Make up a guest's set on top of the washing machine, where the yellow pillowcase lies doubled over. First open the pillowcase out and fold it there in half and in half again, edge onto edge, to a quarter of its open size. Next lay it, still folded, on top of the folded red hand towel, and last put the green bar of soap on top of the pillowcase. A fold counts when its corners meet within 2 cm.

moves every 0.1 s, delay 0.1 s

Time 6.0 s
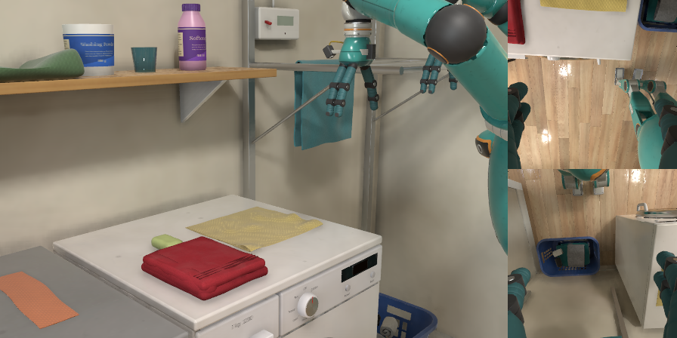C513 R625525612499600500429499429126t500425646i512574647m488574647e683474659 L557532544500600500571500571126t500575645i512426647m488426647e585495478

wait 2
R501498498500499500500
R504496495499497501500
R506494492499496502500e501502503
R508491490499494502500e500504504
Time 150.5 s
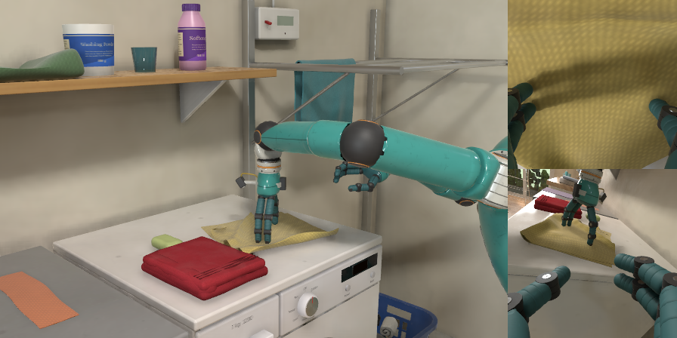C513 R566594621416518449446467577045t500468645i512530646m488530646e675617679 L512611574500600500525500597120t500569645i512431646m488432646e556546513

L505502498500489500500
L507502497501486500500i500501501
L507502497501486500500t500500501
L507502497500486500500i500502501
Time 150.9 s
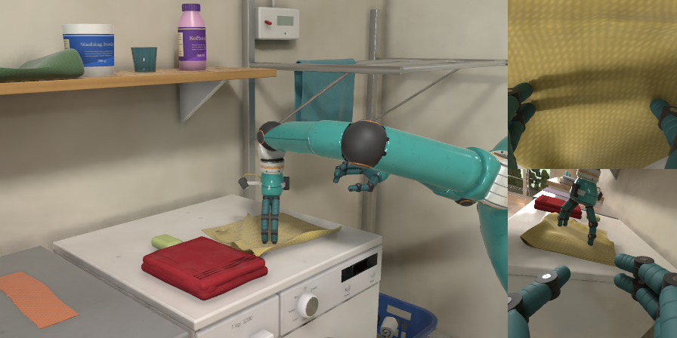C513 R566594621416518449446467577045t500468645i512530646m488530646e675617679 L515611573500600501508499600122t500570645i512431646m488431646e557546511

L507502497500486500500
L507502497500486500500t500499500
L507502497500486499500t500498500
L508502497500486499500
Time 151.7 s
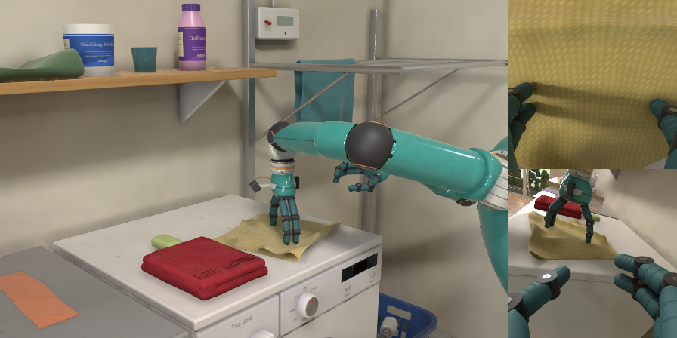C513 R566594621416518449446467577045t500468645i512530646m488530646e675617679 L520611571500600501468499595120t500569645i512432647m488432646e558546506

L504502496500485499500
L504502496500485500500
L504502496500486500500
L503503495500486500500t500499500
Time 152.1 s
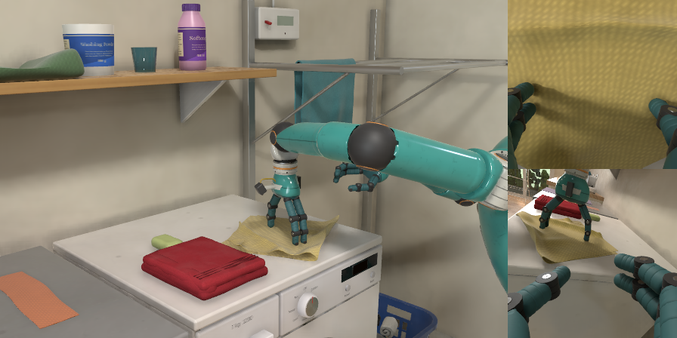C513 R566594621416518449446467577045t500468645i512530646m488530646e675617679 L522611569500600501449499586120t500569646i512432647m488432647e559546504

L503503496500486500500i500501500
L504502496500486500500m500501501
L504502495500486500500
L504503495500486500500
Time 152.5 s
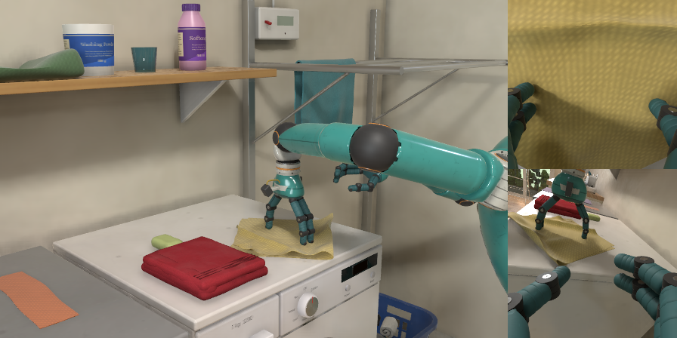C513 R566594621416518449446467577045t500468645i512530646m488530646e675617679 L524611568500600500433500574119t500569645i512433647m488432647e560546502

L503503496500486500500m500501500
L503503496500485500500
L503503496500486500500i500500501
L502502497500492500500
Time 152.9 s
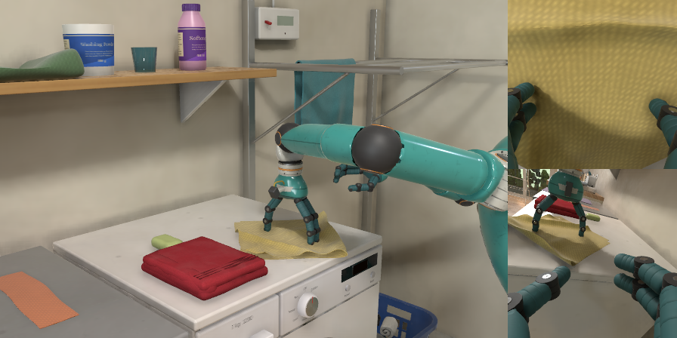C513 R566594621416518449446467577045t500468645i512530646m488530646e675617679 L525611566500600500419500559120t500569645i512432647m488432647e560547500

L501502498
Li500500499
Li500500499
hold
L499502500500506500500t500499501
L499502500500513500500i500499500
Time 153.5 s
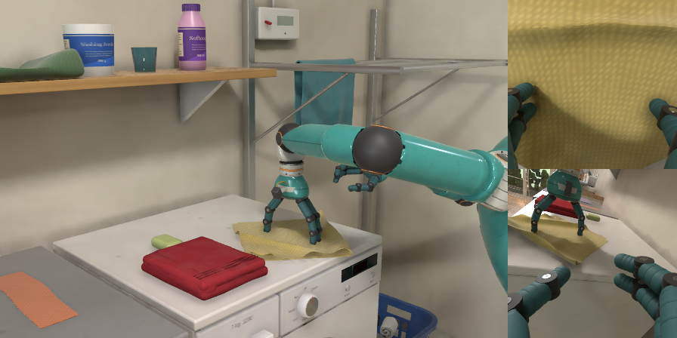C513 R566594621416518449446467577045t500468645i512530646m488530646e675617679 L525611566500600501419500558120t500569645i512432646m488433647e560547500

L499502501500516500500m500499500
L498502501500517500500
L498502501500518500500
L498502501500518500500i500501500m500501500
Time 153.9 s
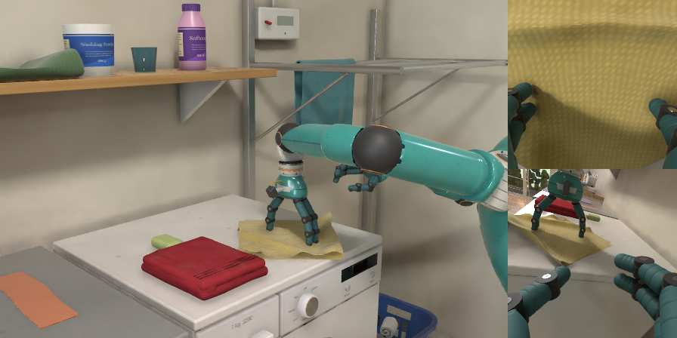C513 R566594621416518449446467577045t500468645i512530646m488530646e675617679 L525611567500600501435499576120t500569646i512431646m488431647e560547500

L498502501500518500500m500501500
L498502501500517500500
L498502501500517500500i500501501
L498502502500517500500
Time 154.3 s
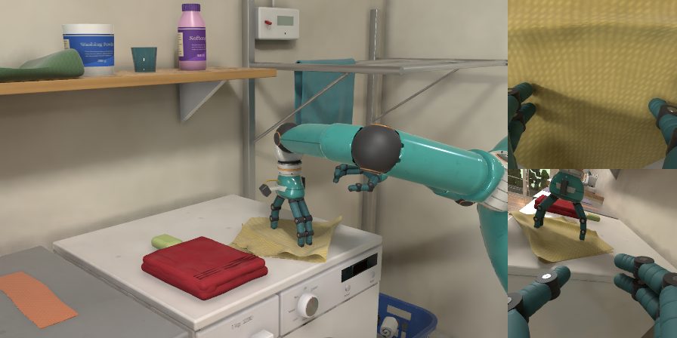C513 R566594621416518449446467577045t500468645i512530646m488530646e675617679 L524611567500600501456499590120t500569646i512432646m488432646e560546501

L498502502500518500500t500500499
L498502501500518500500
L499502501500518500500
L499502501500517500500e499503500
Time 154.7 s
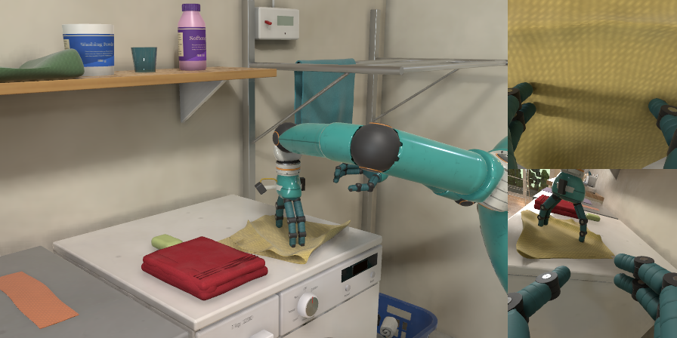C513 R566594621416518449446467577045t500468645i512530646m488530646e675617679 L523611568500600501480499598120t500569645i512431646m488432646e560546502

L498502502500517500500
L497502501500517500500i500502501m500501501
L498502501501518500500i500503501
L498502501501518500500t500500501
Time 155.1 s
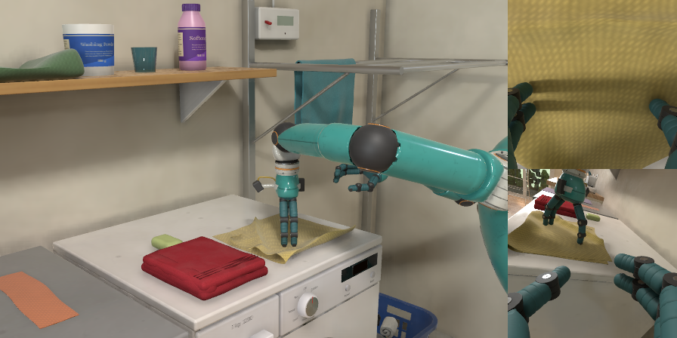C513 R566594621416518449446467577045t500468645i512530646m488530646e675617679 L523611568500600500505500600121t500569645i512431647m488432647e559547503

L498502501500518500500
L498502502500517500500
L498502502501517500500
L498502501501516500500m500501500
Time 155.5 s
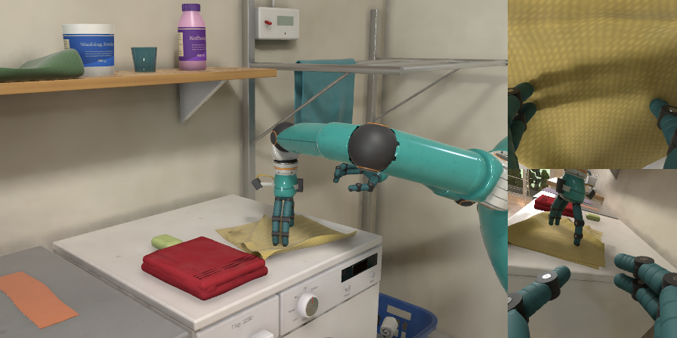C513 R566594621416518449446467577045t500468645i512530646m488530646e675617679 L522611569500600500530500595121t500570646i512432647m488432647e559546504

L499502501500511500500
Lt500499500
Li500502500
hold
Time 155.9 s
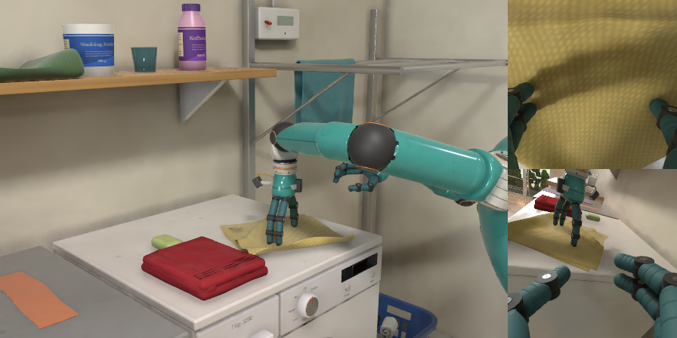C513 R566594621416518449446467577045t500468645i512530646m488530646e675617679 L522611570500600500542500591120t500569646i512432647m488433647e559546504

Li500502500
R501501501 L500502500500502500500
R507505504500500501500 L501502500500508500500
R513509506 L502502501500514500500
R516511507499499501500 L502502502500517500500i500501500m500500499
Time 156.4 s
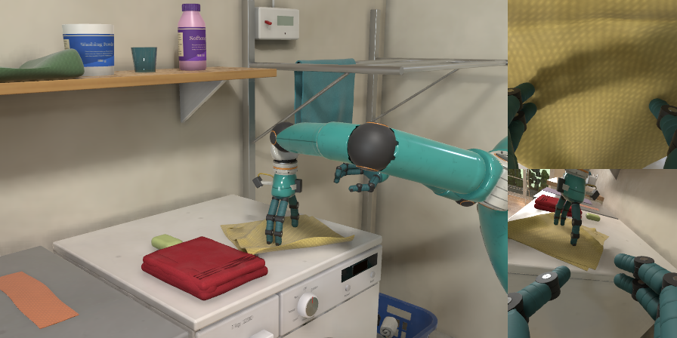C513 R568595622416517449446467577045t500468645i512530646m488530646e679619680 L522611570500600500548500587119t500569645i512433647m488433647e559546504

R516511508499499502500 L502502502500518500500
R515511508499499502500 L502502502500518500500
R515511507499499501500 L502502502500517500500i500500501m500499500
R515511507499499501500e522501506 L502502502500517500500
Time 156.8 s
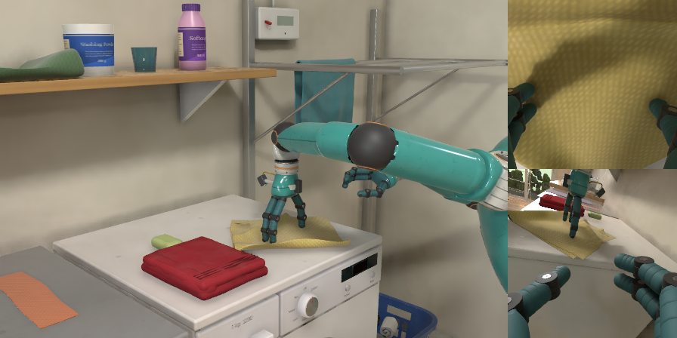C513 R575600625416514447446466577045t500468645i512530646m488530646e688622682 L523611571500600501569500572119t500569645i512433646m488433646e559546505

R515511507499499501500e522500506 L502502502500517500500
R516511507499499501500e522501505 L502502502500517500500i500501500
R516511507499499501500e522501504 L502502502500517500500
R515510508499499502500e522500503 L502502501500517500500
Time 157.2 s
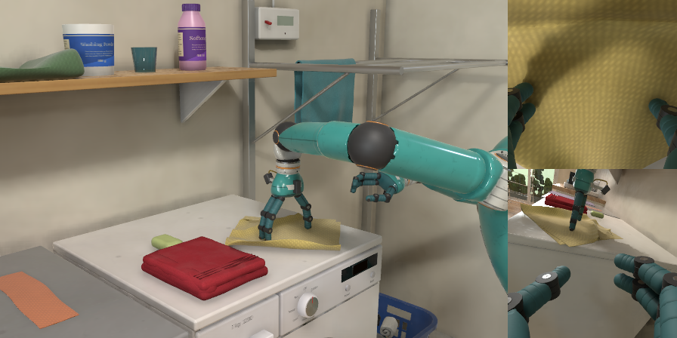C513 R582605629417512446445467577045t500468645i512530646m488530646e698622684 L524611572500600501584500554120t500569645i512432647m488431646e559546505

R513509507e519500503 L502502501499517500500e499503501
R507505503e510500502 L502502501499517500500
L502502502500517500500
R499500500 L502502502500517500500
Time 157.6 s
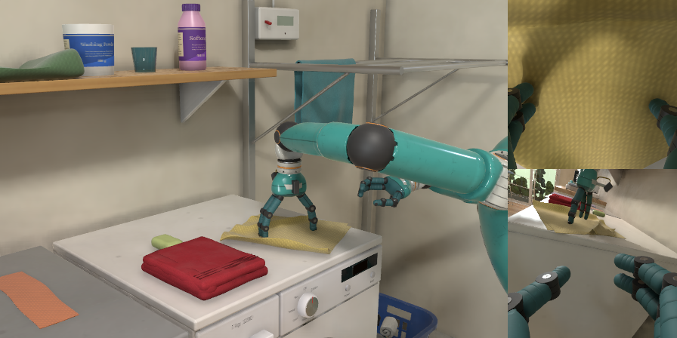C513 R586607631417511446445466577045t500468645i512530646m488530646e703622685 L524611572500600501595500531120t500569645i512432646m488432646e558546505

L502502502499517500500i500501501
L503502503499517500500m500501501
L504502503500517500500
L506502504500518500500
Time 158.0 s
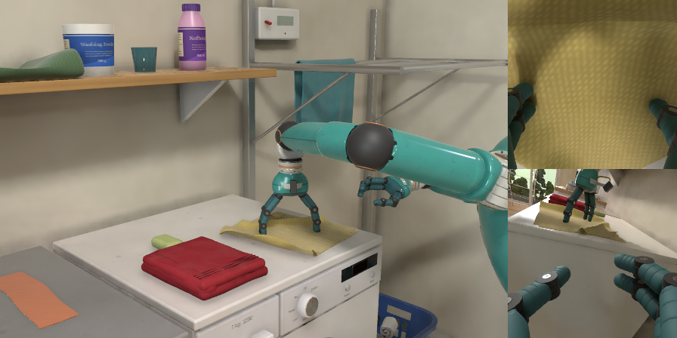C513 R586607631417511445445466577045t500468645i512530646m488530646e703622685 L526611574500600501600500507120t500569645i512431647m488431646e558546506

L506502505500518500500
R500500500 L507502505500517500500
L507502505500517500500i500502500m500501500
L507502505500517500500
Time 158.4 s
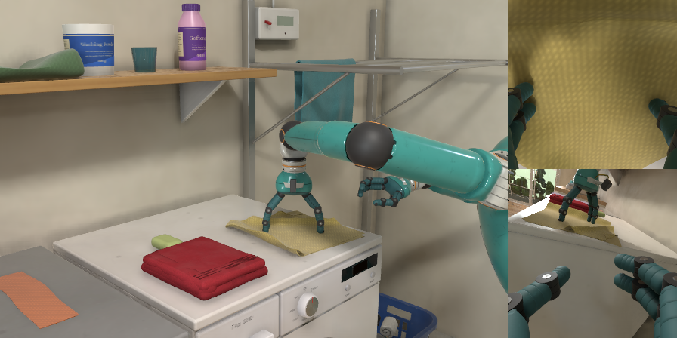C513 R586607631417511445445466577045t500468645i512530646m488530646e703622685 L528611576500600501598500482120t500569646i512432647m488432647e558546506

L507502505500517500500
L507502505499517500500
L507502505499517500500
L506502505500517500500
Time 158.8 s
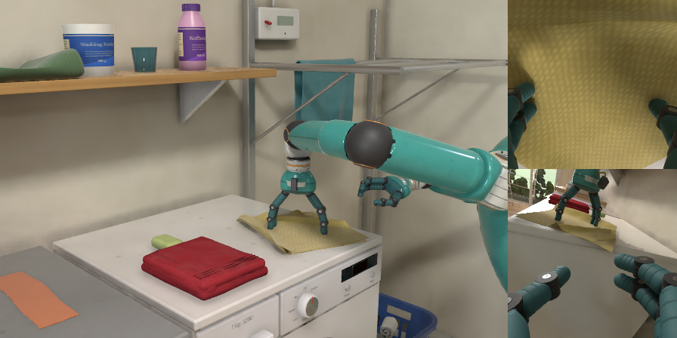C513 R586607631417511445445466577045t500468645i512530646m488530646e703622685 L531611578500600501591500458119t500569646i512433647m488432647e558545508

L508501507500516500500t500501500i500501500
L513501511500512500500i500500501e498502505
L517501516500507500500i500499500
L518501518500505500500
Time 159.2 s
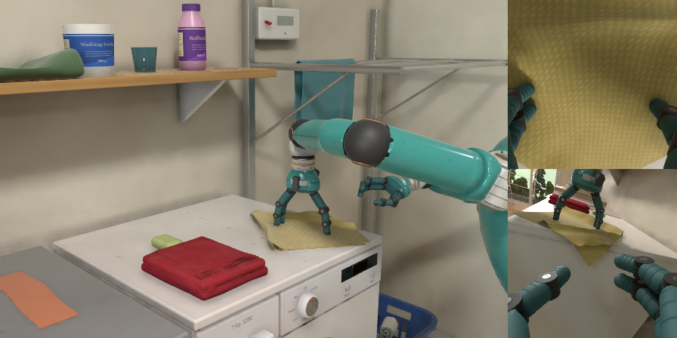C513 R586607631417511445445466577045t500468645i512530646m488530646e703622685 L536611582500600501581500441120t500570645i512432647m488432647e557545510

L519501520500505500500
L519501520500505500500t500499500
L517501517500504500500
L510501510
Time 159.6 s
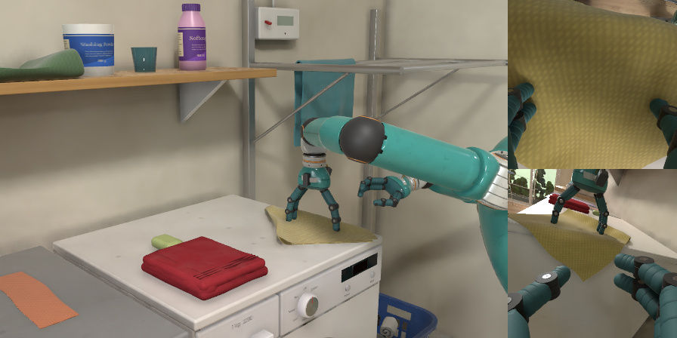C513 R586607631417511445445466577045t500468645i512530646m488530646e703622685 L543611590500600501577500436120t500569645i512432647m488432647e556544517

hold
hold
hold
Lm500499500
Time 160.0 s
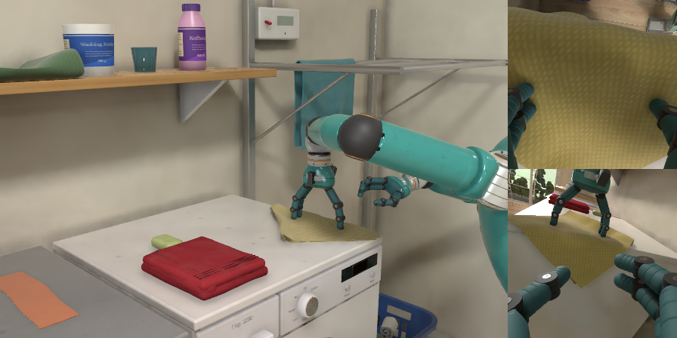C513 R586607631417511445445466577045t500468645i512530646m488530646e703622685 L545611591500600500576500435120t500569645i512432647m488432647e556544517

hold
hold
hold
Lm500501500
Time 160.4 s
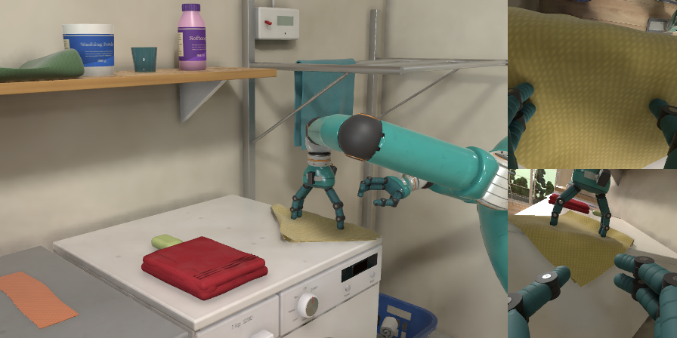C513 R586607631417511445445466577045t500468645i512530646m488530646e703622685 L545611591500600501576500435120t500569645i512432647m488431647e556544517

hold
hold
L492501492
L485501485500499500500
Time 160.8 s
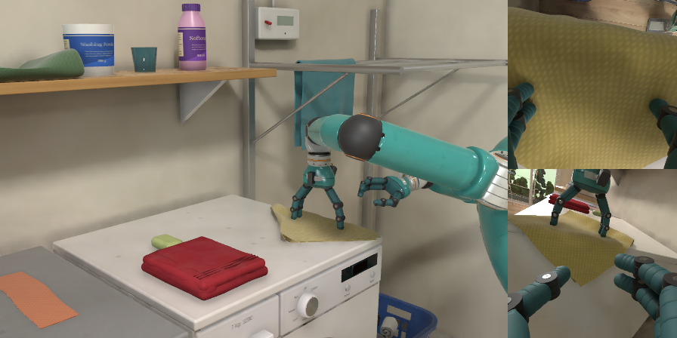C513 R586607631417511445445466577045t500468645i512530646m488530646e703622685 L545611591500600501576500435120t500569645i512432647m488432646e556544516

L481501481
L481501481500498500500
L481501481
L482501482500498500500
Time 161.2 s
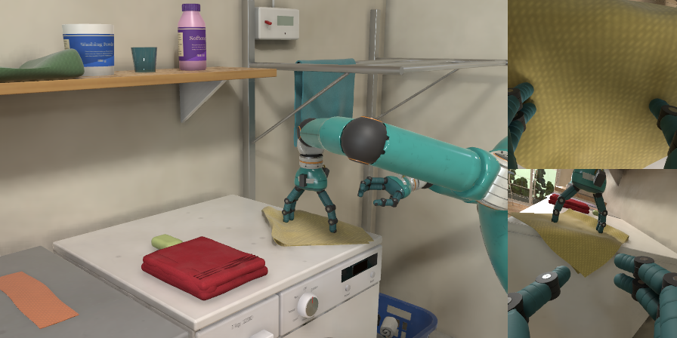C513 R586607631417511445445466577045t500468645i512530646m488530646e703622685 L537611584500600501577500436120t500569645i512432647m488432646e557545510

L484502483500495500500t500500501
L487502485500492500500
L491501486499488500500
L492502487499486500500
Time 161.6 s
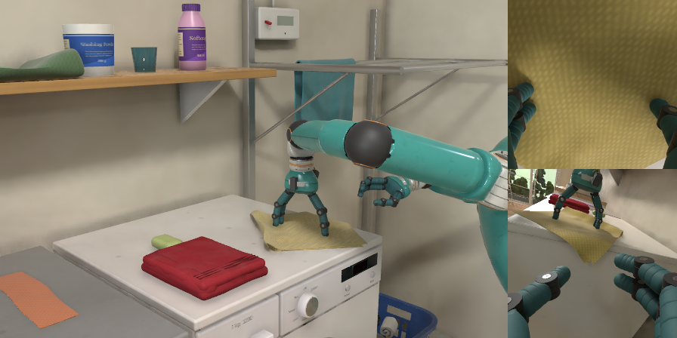C513 R586607631417511445445466577045t500468645i512530646m488530646e703622685 L532611577501600501582500443121t500570646i512432647m488432646e558546506

L493502488500486501500t500499500
L493502488500485501500
L493502489500485500500
L494502490500485500500
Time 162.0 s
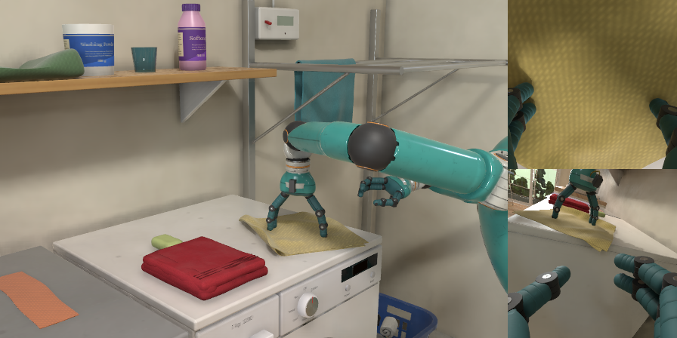C513 R586607631417511445445466577045t500468645i512530646m488530646e703622685 L529611573500600501592500462121t500570646i512432647m488432646e559546503

L497502491500485500500t500498500
L500502492499485500500
L501502494499485500500
L501502494500485500500
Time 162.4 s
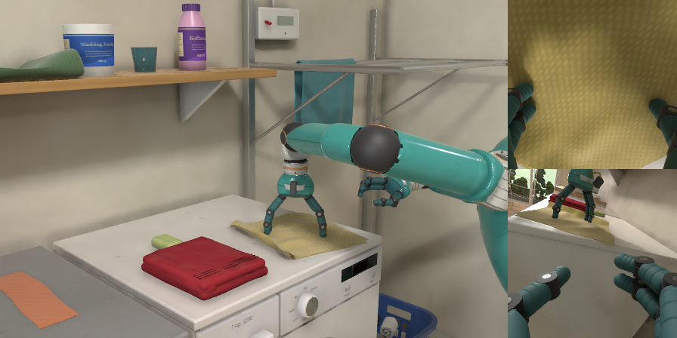C513 R586607631417511445445466577045t500468645i512530646m488530646e703622685 L528611569500600501598500483120t500569645i512432646m488432646e560547501

L502502494500485500500
L502502494500486500500
L501502497500491500500i500501500m500501501
hold
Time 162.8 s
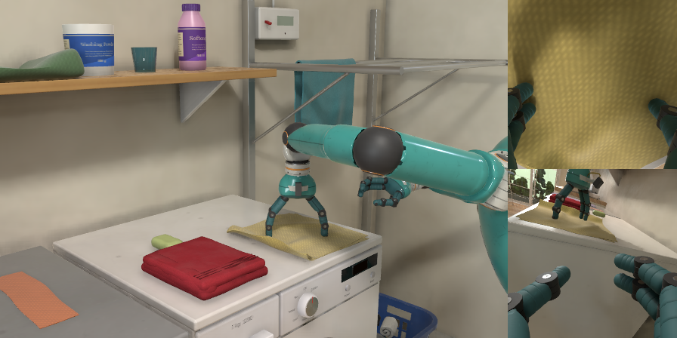C513 R586607631417511445445466577045t500468645i512530646m488530646e703622685 L529611567500600501600500502120t500568645i512432646m488432646e561547499

hold
L500502499
L500500499t500501500
L500493499
L499484499500499500500t500499500i500501500m500500501
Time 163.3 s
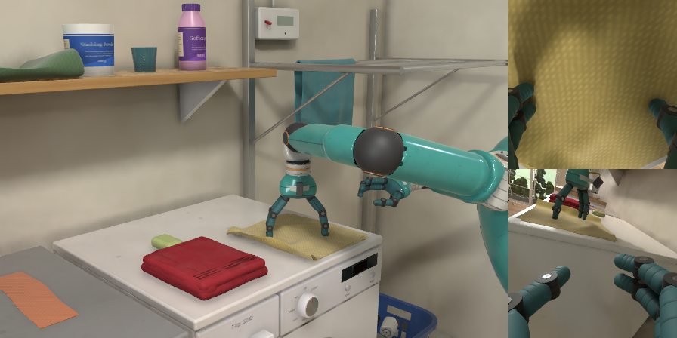C513 R586607631417511445445466577045t500468645i512530646m488530646e703622685 L529610567500600501600500503120t500569645i512432646m488432647e561547498

L498478497500496500500t500495501i500504501m500502500
L497478494500492500500t500491502i500507502m500506501
L495479490501488500500t500498500i500502500m500503499
L493478486501484500500t500498499i500503499m500502499
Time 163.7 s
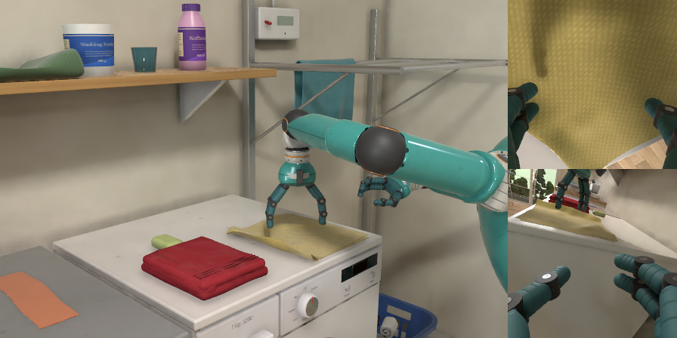C513 R586607631417511445445466577045t500468645i512530646m488530646e703622685 L528601565500600502599500515109t500563647i512437648m488436648e562547497

L493479485501482500500m500502499
L493479485501481500500t500500501i500501500m500501500
L492480485501482500500t500494501i500505501m500505501
L492480485501482500500t500496500i500505500m500504500
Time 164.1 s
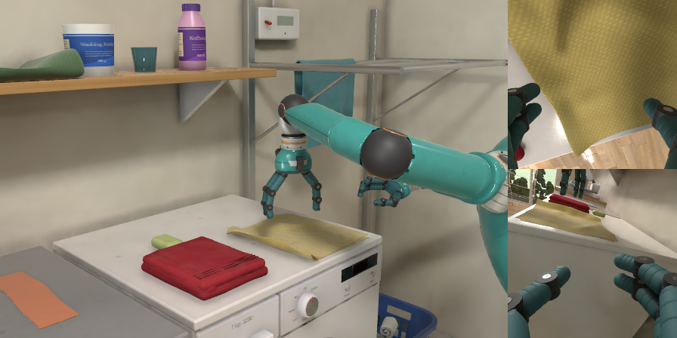C513 R586607631417511445445466577045t500468645i512530646m488530646e703622685 L525591558499600503591500541106t500562647i512439647m488438647e563548493

L493479486501482501500
L493479486500482501500t500499499i500504499m500503499
L492479486501482500500i500504500m500504500
L493482487501483500500t500498500m500504500
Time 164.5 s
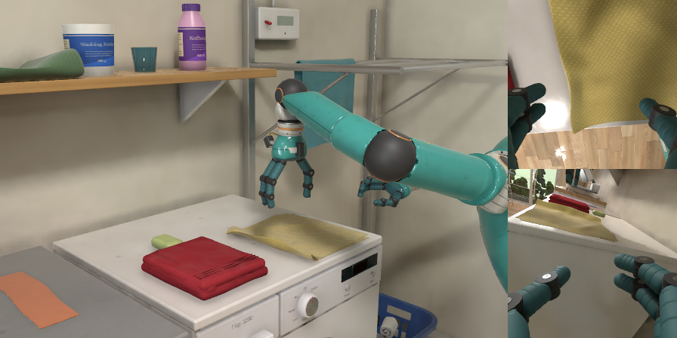C513 R586607631417511445445466577045t500468645i512530646m488530646e703622685 L521582552497600505577499564096t500558646i512446646m488444647e564548491

L496489491500490500500t500497500m500503500
Lt500499500m500501500
Lt500495500i500505500m500504500
Lt500499500i500501500m500501500
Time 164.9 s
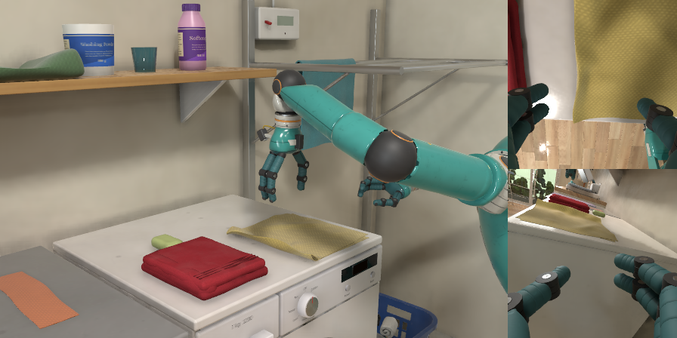C513 R586607631417511445445466577045t500468645i512530646m488530646e703622685 L520579550497600505570499571091t500556646i512448647m488447647e564548491

L500500500500500500500t500494500i500504500m500505500
Lt500500499i500498500m500499500
L503505500501500499500t500494500i500508500m500508500
L508515501501500497500t500490500i500512500m500512500
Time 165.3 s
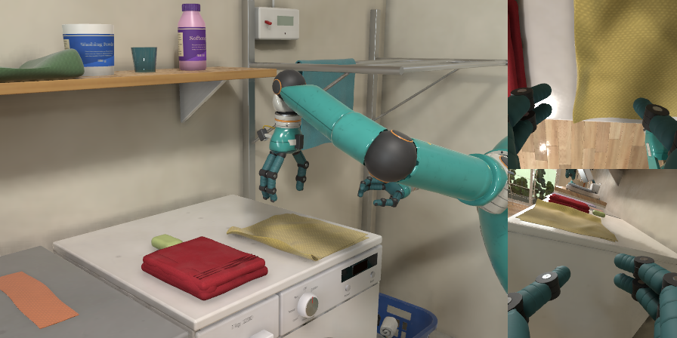C513 R586607631417511445445466577045t500468645i512530646m488530646e703622685 L521580550497600505570498571084t500552645i512451647m488450647e564549491

L512522501502500496500t500489500
L513523500502500495500t500492500i500512500m500512500
L513523500502500495500t500495500i500512500m500512500
L513523500503500495500t500495500i500506500m500511500
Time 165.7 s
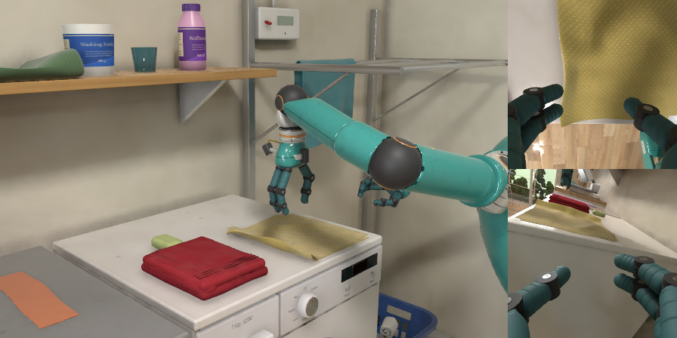C513 R586607631417511445445466577045t500468645i512530646m488530646e703622685 L526590550504600508570492571058t500541646i512466647m488465647e566552487

L512522500502500495500t500489500i500505500m500505500
L509521499502500496500t500498500
L505520499t500495499i500507499m500505499
L501520498t500495500i500502500m500502500
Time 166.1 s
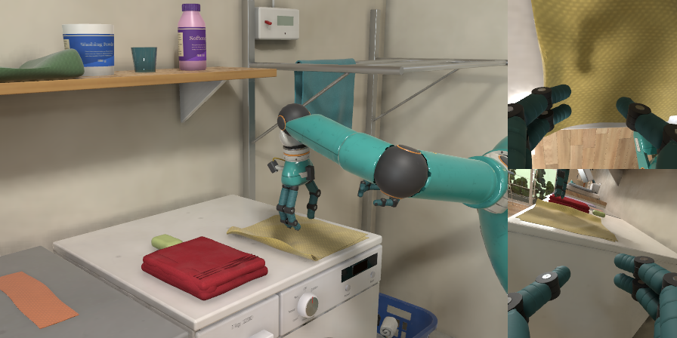C513 R586607631417511445445466577045t500468645i512530646m488530646e703622685 L530599550509599511569486571046t500534645i512472647m488471647e568554483

L498518497t500494499i500503499m500503499
L496514497t500498500i500499500m500499500
L495509496t500499500
L494505494500500499500
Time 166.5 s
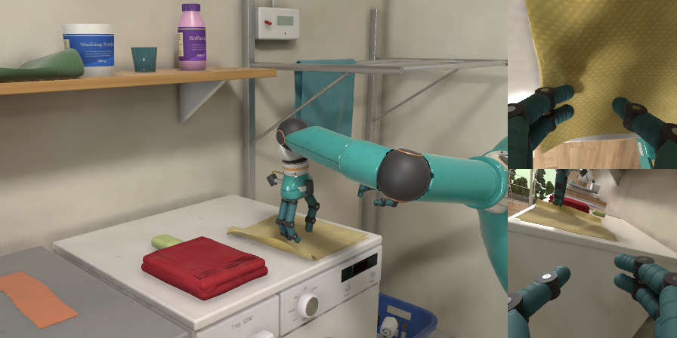C513 R586607631417511445445466577045t500468645i512530646m488530646e703622685 L529605549509599511569486571040t500529645i512473646m488473646e568555482

L494503494
L494502494
L494502494
L494502494
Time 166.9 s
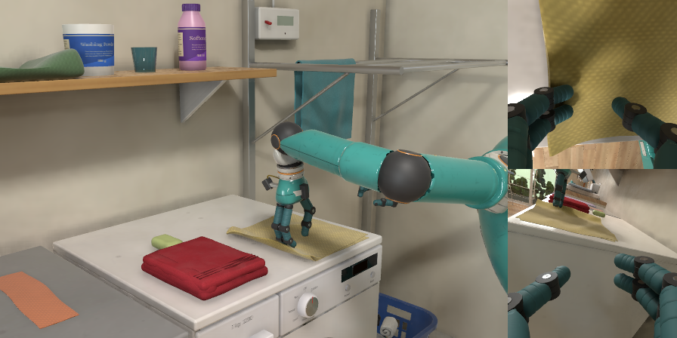C513 R586607631417511445445466577045t500468645i512530646m488530646e703622685 L526606546510599511569485570039t500529645i512473646m488472646e568555482

L494502494
L494501494
L496501496
hold
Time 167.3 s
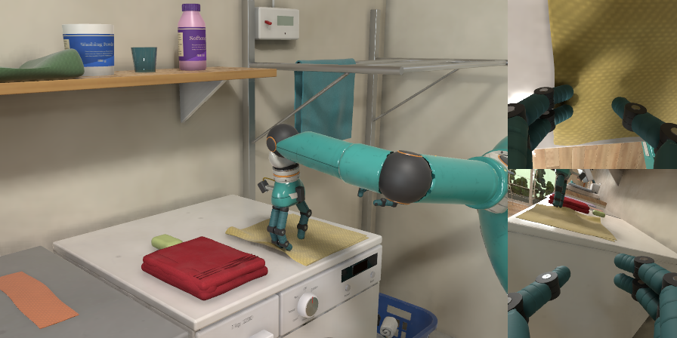C513 R586607631417511445445466577045t500468645i512530646m488530646e703622685 L524607544510599511569485570039t500529645i512473646m488472646e568556482

hold
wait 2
L499503498
L497506497
L497507497
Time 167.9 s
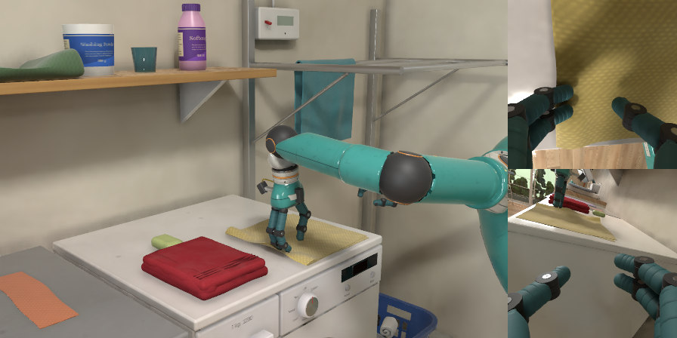C513 R586607631417511445445466577045t500468645i512530646m488530646e703622685 L524608543510599511569485570039t500529645i512473646m488472646e568556482

L497504498
L499494498
L499483501
L496481506
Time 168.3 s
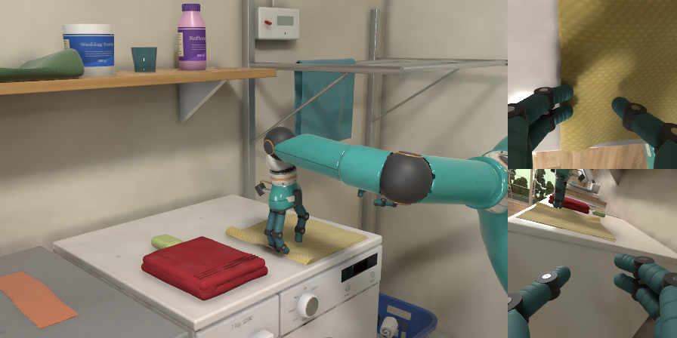C513 R586607631417511445445466577045t500468645i512530646m488530646e703622685 L523606542510599511569485571039t500529645i512473646m488472646e568556482

L491484513
L482491525
L473496535
L470499539
